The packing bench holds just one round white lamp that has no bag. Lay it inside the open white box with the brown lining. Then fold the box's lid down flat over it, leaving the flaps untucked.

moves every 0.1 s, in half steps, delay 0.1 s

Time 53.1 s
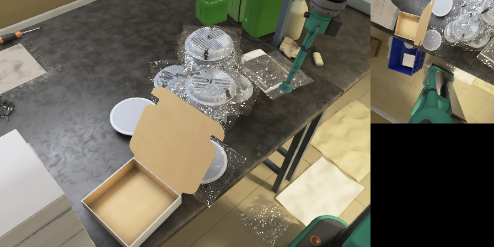C550 R563639399484598491524513596040e648573343

hold
R494502501
R483506508
R465516517503500505500
R445526531508502513500
R432534541513504520500
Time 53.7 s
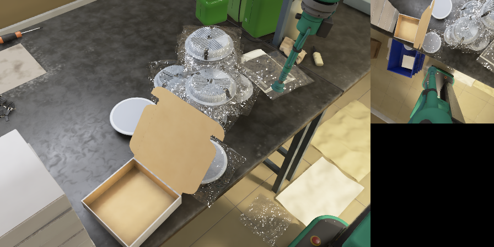C550 R558642402482598493523512597040e645573345

R425540548517504526500
R422544554518504531500
R424544556520506531500
R423544558522506531500
R424546556522506533500
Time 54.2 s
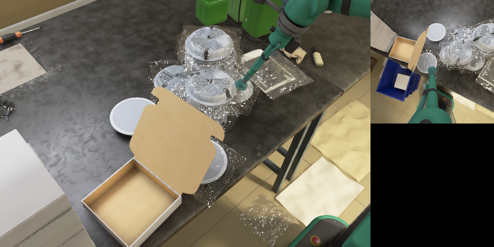C550 R535655418457590510526502597040e641575349

R424548556520506533500
R424548554520506533500
R424550552518506529500
R423550550515506524500
R421552546506502517500
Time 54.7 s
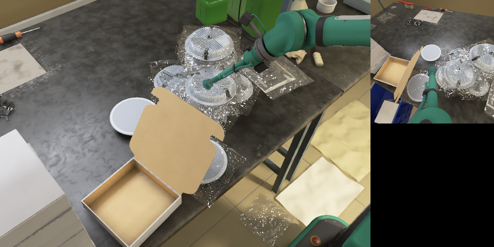C550 R516667432438575524530495595040e635578354

R419554544497500508500
R418552539492500503500
R421550534488498502500
R424548528486496502500
R424546524486496502500
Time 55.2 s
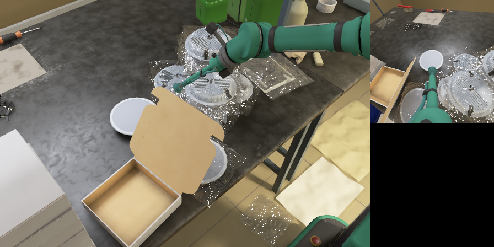C550 R494682443435574518530503595040e615589370

R427546520486496500500
R429544519488496500500
R433544515488498500500
R438540512490498501500
R440538510492496501500
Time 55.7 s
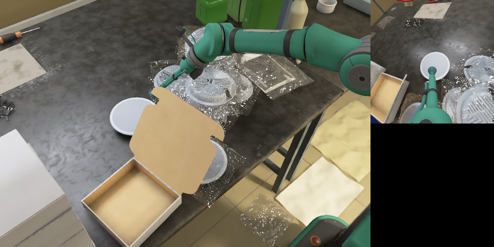C550 R475695448436577506527515595040e597608384

R442536508492496501500
R447536505492498501500
R453534502494498501500
R457534502496498501500
R461530503
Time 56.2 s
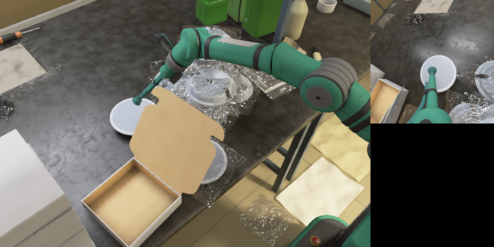C550 R459707450437578498524522594040e583634393

R472526500498500502500
R484516500
hold
hold
hold
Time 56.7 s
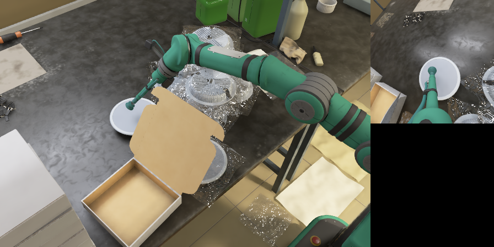C550 R455711450437578497524523594040e579643394

hold
hold
hold
R502494498
hold
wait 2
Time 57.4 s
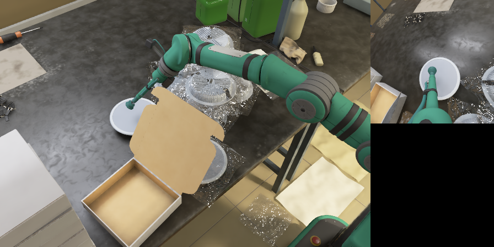C550 R455711451437577497524523594040e580642394

R504506499
R506516499500500498500
R508530499499500494500
R508538499499500492500
R506532499501500494500
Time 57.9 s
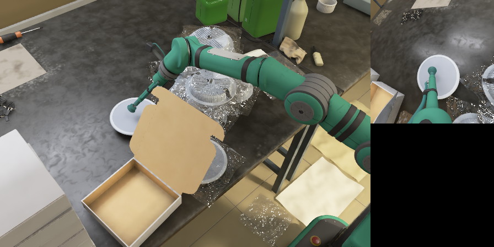C550 R456716451439579497525523594040e579644395

R504522499501500496500
R504516499
R504514499500500498500
R512506498501500496500
R519504496501500492500
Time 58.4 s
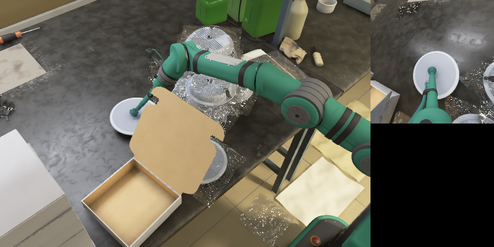C550 R457722451442581497525522594040e578648395

R527504496502500488500
R531504494500500486500
R535504495500500484500
R537504495500500482500
R537504493500500482500
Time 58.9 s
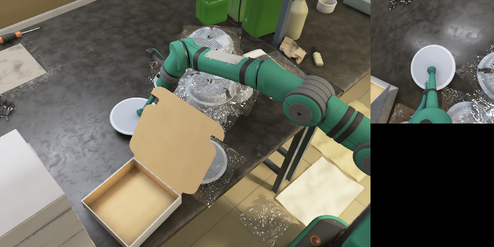C550 R464722450451587498528518594040e578646394

R535504495500500484500
R529504494500500486500
R521502495501500490500
R513502496
hold
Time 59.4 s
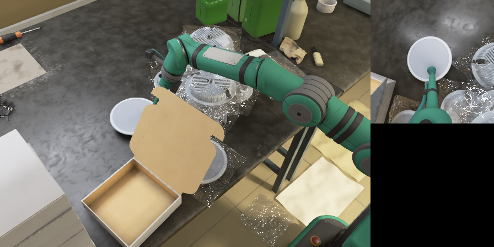C550 R471723449462592498530514594040e578645394

hold
hold
R504494499500500498500
R506488497501500494460
R512486498503500490500
R518486498506500487500
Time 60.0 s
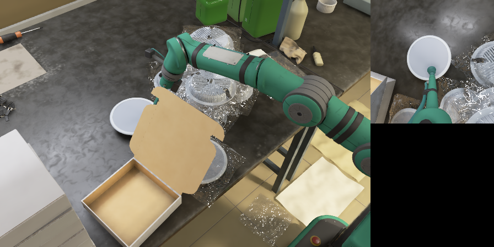C550 R473722449464593498530513594040e578645393

R518490500508500487500
R512500500508502489500
R504508501507502493500
R496508501506500497500
R492506501
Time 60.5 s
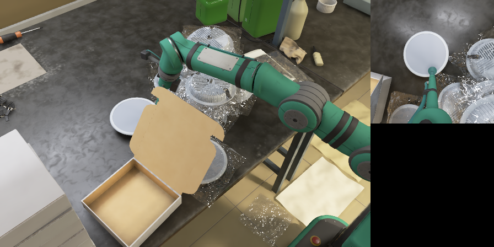C550 R476722450474596505532504595000e575649391

R490508501504500501500
R492508503502500502500
R492504501501500504500
R494504503
hold
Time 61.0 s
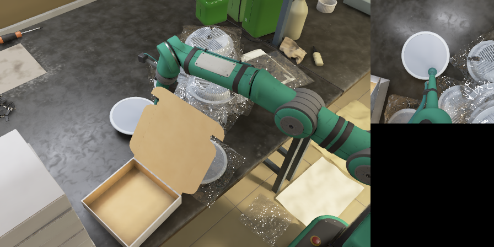C550 R474724450473596507532502595000e574652391

hold
hold
hold
hold
R498500502
R500494502
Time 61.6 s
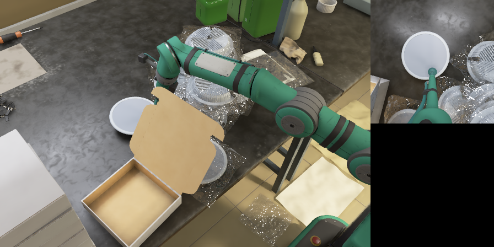C550 R474724450473596507532502595000e574651391

R506484503
R509470505
R511458506
R514458502
R510460501
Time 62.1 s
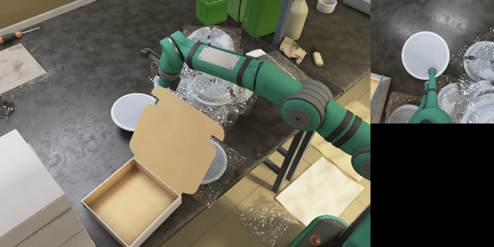C550 R476719451473596507532502595000e576645391

R508466501
R504478501
R500484502
R498492502500500502500
hold
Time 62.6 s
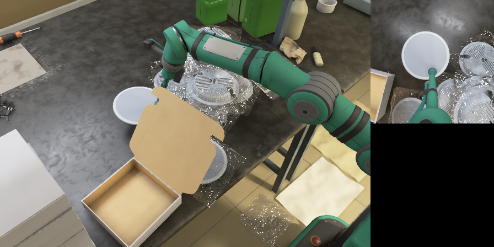C550 R479711451473596507532502595000e578639391

hold
hold
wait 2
R494500501
R492502501
hold
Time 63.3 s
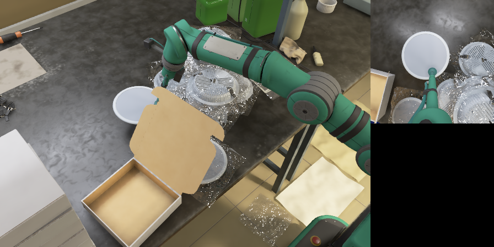C550 R479711451473596507532502595000e578639391

hold
hold
R494490501499500506500
R488476502499500510500
R479454503500498516500
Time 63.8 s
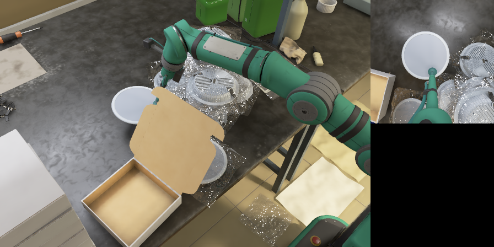C550 R477710451471595506532504595000e578639391

R467438502499496522500
R457422492496494526500
R446418481496492526500
R443426456499492522500
R447444432500492516500
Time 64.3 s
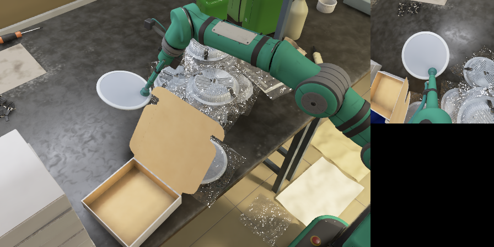C550 R467692448453588502525511596000e581633390

R453462413503492508500
R465478402504492501500
R478494396503492494500
R490504396503492492500
R504514396503492490500
